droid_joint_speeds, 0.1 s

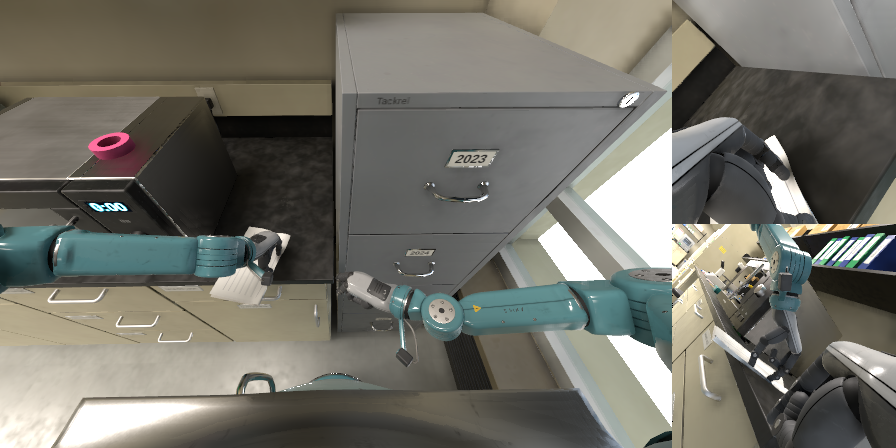R joints 54 48 -107 122 -49 -29 99, 329 -18 933, 30 48 -82, 44 69 57, 0, tips 21 44 81, 17 48 125, 6 43 75. L joints 77 49 -110 120 21 -57 83, 424 163 915, 1 0 -100, -97 26 -1, 25, tips 16 -20 124, 15 -75 125, 7 -43 75. Torso joints 398. Camera 116 -1 1449, 63 -1 -78, -2 -100 0

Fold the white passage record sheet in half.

[0.01, 0.00, 0.00, 0.00, 0.01, -0.01, -0.01, 1.00, 0.000, 0.000, 0.000, 0.000, 0.000, 0.000, 0.000, 0.000, 0.000, 0.15, 0.07, -0.16, -0.05, 0.08, 0.44, -0.38, 0.73, 0.000, 0.000, 0.000, 0.000, 0.000, 0.000, 0.000, 0.000, 0.000, -0.001]
